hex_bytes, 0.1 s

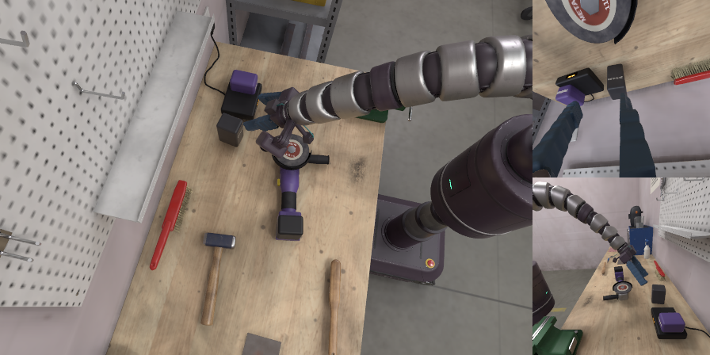R -15 897 507, -56 79 25, -39 2 -92, 84. Camera 1074, 3 94 35, 100 -4 0

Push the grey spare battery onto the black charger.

7DC86F88080080080046A
